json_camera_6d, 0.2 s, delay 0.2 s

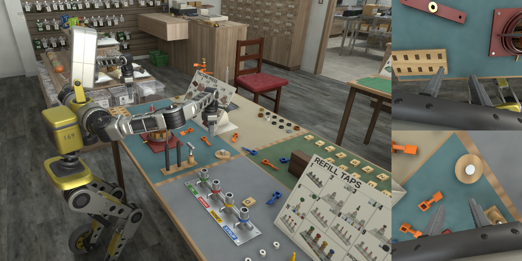R 78 9 1444, 3 88 48, 7 48 -88, 48. L -386 -210 1665, 0 88 48, 26 47 -85, 50. Base. Camera 817, 0 -88 -48
{"right": {"position": [0.078, 0.009, 1.444], "rotation": [0.997, -0.059, 0.046, 0.069, 0.478, -0.876], "gripper": 0.048}, "left": {"position": [-0.386, -0.210, 1.665], "rotation": [0.965, -0.125, 0.229, 0.261, 0.465, -0.846], "gripper": 0.050}, "base": [0.000, 0.000, 0.000]}

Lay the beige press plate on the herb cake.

{"right": {"position": [0.122, 0.057, 1.431], "rotation": [1.000, -0.018, 0.013, 0.020, 0.481, -0.876], "gripper": 0.046}, "left": {"position": [-0.386, -0.210, 1.665], "rotation": [0.965, -0.125, 0.231, 0.262, 0.467, -0.844], "gripper": 0.050}, "base": [0.000, 0.000, 0.000]}
